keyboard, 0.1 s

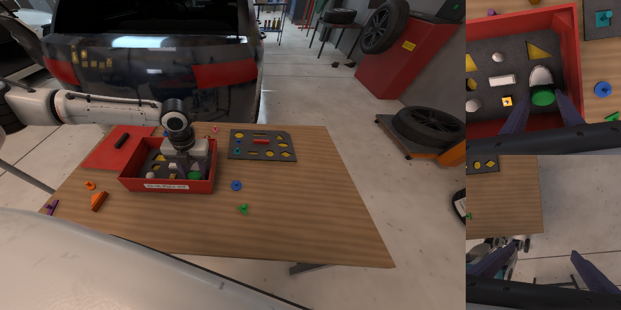R 442 188 64, 0 100 0, 96 0 -29, 128. L -137 481 317, 0 100 0, 100 0 -4, 55. Base. Head 17 49. Camera 521, 0 76 65, 100 0 0

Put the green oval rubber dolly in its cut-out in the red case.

L> f2 z14
